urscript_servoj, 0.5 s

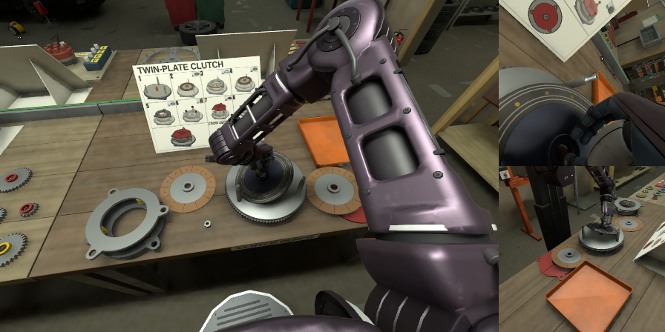R joints 111 12 -141 108 77 -78 122, 466 -140 956, -21 -31 -93, 82 -57 0, 16, tips 13 24 103, 19 51 104, 5 54 104, -9 36 47, -18 35 43. Torso joints 716. Base. Head -13 52. Camera 124 -19 1431, 60 -14 -79, -23 -97 0
servoj([1.9448, 0.2101, -2.4572, 1.8892, 1.3369, -1.3688, 2.1292])
rq_move(204)
set_thumb([0.013, 0.024, 0.103])
set_index([0.019, 0.051, 0.104])
set_middle([0.005, 0.054, 0.104])
set_ring([-0.009, 0.036, 0.047])
set_little([-0.018, 0.035, 0.043])
set_torso([0.716])
set_base([0.000, 0.000, 0.0000])
set_head([-0.2310, 0.9070])

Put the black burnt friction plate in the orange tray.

servoj([1.9434, 0.2097, -2.4579, 1.8886, 1.3362, -1.3686, 2.1297])
rq_move(216)
set_thumb([0.013, 0.027, 0.104])
set_index([0.020, 0.054, 0.105])
set_middle([0.005, 0.049, 0.105])
set_ring([-0.009, 0.034, 0.055])
set_little([-0.018, 0.033, 0.050])
set_base([0.000, 0.000, 0.0001])
